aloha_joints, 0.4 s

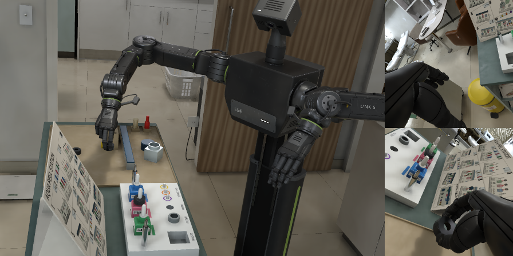R joints 99 70 -109 106 93 -42 -6, 519 -275 143, 0 -1 -100, 77 64 0, 25, tips 13 24 104, 21 60 106, 5 62 105, -9 36 47, -18 35 43. L joints -4 104 16 123 85 -63 42, 453 343 290, 0 0 -100, -100 0 0, 81, tips 13 10 103, 18 -89 104, 3 -90 105, -11 -90 102, -24 -88 86. Torso joints 785. Base. Camera 1403 860 836, -69 -61 -39, -69 71 11
[-0.065, 1.823, 0.283, 2.153, 1.487, -1.098, 0.727, 1.00, 0.013, 0.010, 0.103, 0.018, -0.089, 0.104, 0.003, -0.090, 0.105, -0.011, -0.090, 0.102, -0.024, -0.088, 0.086, 1.731, 1.221, -1.905, 1.856, 1.625, -0.737, -0.100, 0.31, 0.013, 0.024, 0.104, 0.021, 0.060, 0.106, 0.005, 0.062, 0.105, -0.009, 0.036, 0.047, -0.018, 0.035, 0.043, 0.785, 0.000, 0.000, 0.000]

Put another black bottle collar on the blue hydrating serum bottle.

[-0.061, 1.822, 0.284, 2.153, 1.491, -1.101, 0.725, 1.00, 0.013, 0.010, 0.103, 0.018, -0.089, 0.104, 0.003, -0.090, 0.105, -0.011, -0.090, 0.102, -0.024, -0.088, 0.086, 1.704, 0.971, -1.826, 1.755, 1.834, -0.794, -0.360, 0.13, 0.016, 0.043, 0.098, 0.019, 0.048, 0.103, 0.005, 0.054, 0.103, -0.009, 0.036, 0.047, -0.018, 0.035, 0.043, 0.784, 0.000, 0.000, 0.000]
